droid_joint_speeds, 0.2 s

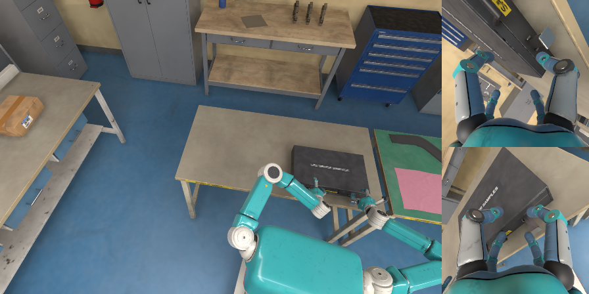R joints 66 83 -66 134 33 -60 -100, 511 -285 130, 81 10 -58, -58 -7 -82, 55, tips 0 -35 123, 33 0 123, 0 33 124, -33 0 124. L joints 107 17 -90 105 -132 96 -60, 480 -29 132, 81 9 -57, -57 -7 -82, 89, tips 0 51 123, 51 0 123, 0 -51 123, -51 0 123. Torso joints 354. Base. Camera -247 270 1360, 55 17 -82, 31 -95 1

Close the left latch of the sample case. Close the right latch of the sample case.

[-0.41, -0.12, -0.12, -0.01, -0.67, 0.11, 0.23, 0.29, 0.000, -0.035, 0.001, 0.037, 0.000, 0.000, 0.000, 0.037, 0.000, -0.036, 0.000, 0.000, -0.19, -0.20, -0.23, -0.05, -0.19, 0.02, 0.26, 0.29, 0.000, 0.000, 0.000, 0.000, 0.000, 0.000, 0.000, 0.000, 0.000, 0.000, 0.000, 0.000, 0.000, 0.000, 0.000, 0.00]
